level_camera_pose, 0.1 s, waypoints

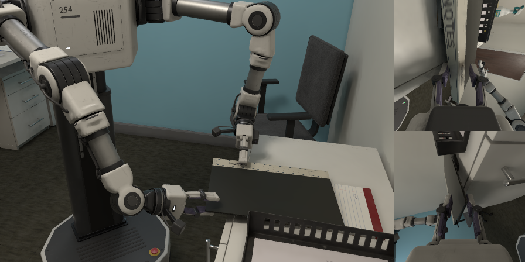R 38 582 746, 89 30 33, -28 95 -11, 31. L 145 584 941, -11 42 -90, -6 -91 -41, 44. Camera 623, 0 45 89, 100 -1 0
R510646437589530533472595489031 L536646485489542410494409459044

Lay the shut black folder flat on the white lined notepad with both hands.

R511646437580551531453586482039 L536646484490556418493417445050
